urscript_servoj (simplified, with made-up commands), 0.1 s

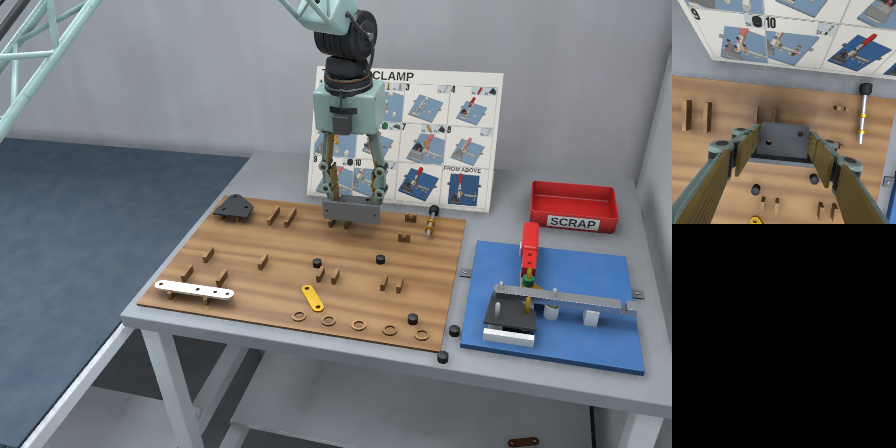R joints 53 51 85 0 43 -18, 573 -714 84, 1 -1 -100, -56 -83 0, 77. Torso joints 154. Base. Camera -472 -406 744, 81 -20 -55, -28 -96 -6
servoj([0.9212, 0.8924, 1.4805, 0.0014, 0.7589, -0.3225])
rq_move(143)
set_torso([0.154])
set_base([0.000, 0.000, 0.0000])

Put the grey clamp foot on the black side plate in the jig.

servoj([0.9739, 0.8712, 1.5045, 0.0015, 0.7643, -0.3741])
rq_move(157)
